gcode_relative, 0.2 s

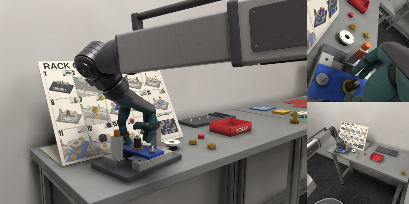R 699 27 70, 0 0 -100, -27 -96 0, 36, tips 15 22 122, 24 73 123, 6 73 123, -8 31 78, -18 32 70. Camera 165 490 280, 71 -69 -16, -70 -72 -1

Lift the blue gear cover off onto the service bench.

G91 G1 X-0.1 Y0.0 Z-0.9 A0.0 B0.0 C0.0 S35.9
